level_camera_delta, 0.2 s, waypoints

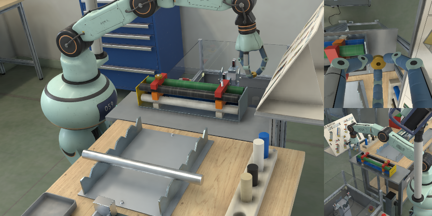R 255 625 1265, 9 99 -8, 53 -12 -84, 25, tips 0 -19 145, 18 10 146, -18 10 146. Base. Camera 1687, -5 50 86, 99 11 0

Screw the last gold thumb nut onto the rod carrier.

R490496501498463504485t500507497i491495496m510495496 B500500500
